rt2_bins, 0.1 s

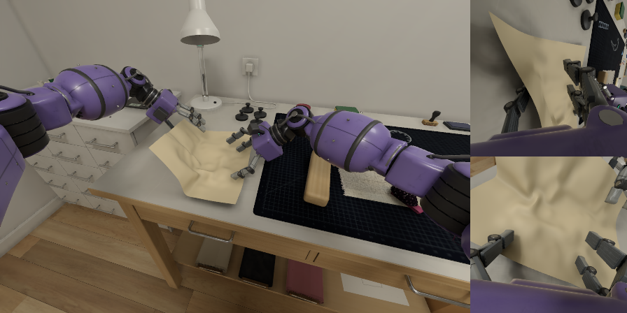R 664 159 18, -11 76 -64, 95 26 14, 128. L 751 335 56, 25 -62 -74, 28 -69 67, 70. Camera 196 22 429, 75 21 -63, 26 -96 0

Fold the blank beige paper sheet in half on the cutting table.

0 128 128 128 128 128 128 0 127 129 126 129 127 128 196
